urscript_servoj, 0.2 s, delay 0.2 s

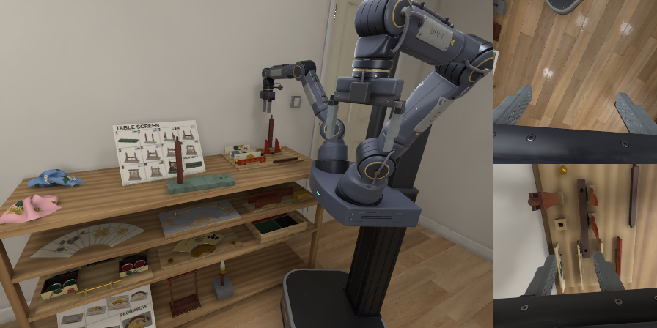R joints 25 25 -42 57 7 85 -86, 344 -638 300, 1 -1 -100, -42 91 -1, 47. L joints -16 -15 -33 84 -28 101 21, 259 458 416, 0 0 -100, -71 71 0, 110. Torso joints 590. Base. Camera 502 954 544, -2 -93 -36, -100 1 3
servoj([0.4326, 0.4406, -0.7378, 0.9960, 0.1274, 1.4815, -1.4954]) # right
rq_move(145) # right
servoj([-0.2724, -0.2577, -0.5715, 1.4682, -0.4816, 1.7603, 0.3706]) # left
rq_move(0) # left
set_torso([0.590])
set_base([0.000, 0.000, 0.0000])

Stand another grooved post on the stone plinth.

servoj([0.7047, 0.5372, -0.6974, 0.8081, 0.2386, 1.5346, -1.6782]) # right
